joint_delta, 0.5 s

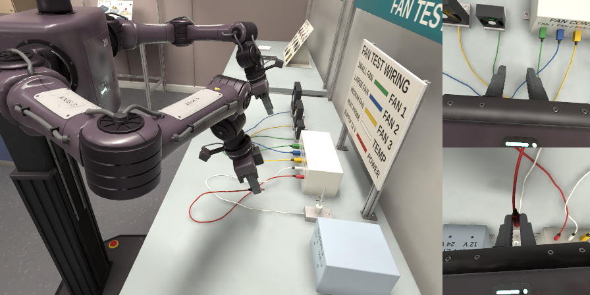R joints 86 44 -92 107 -76 -24 150, 532 -157 103, 38 0 -92, -1 100 0, 10. L joints 82 47 -76 89 -74 -19 117, 629 216 156, 44 -8 -89, -17 -98 0, 32. Torso joints 745. Base. Camera 418 -706 587, 3 84 -55, 100 -2 2

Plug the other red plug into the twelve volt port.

R519492488440486507559490 L502501498501501501501500 B500500500
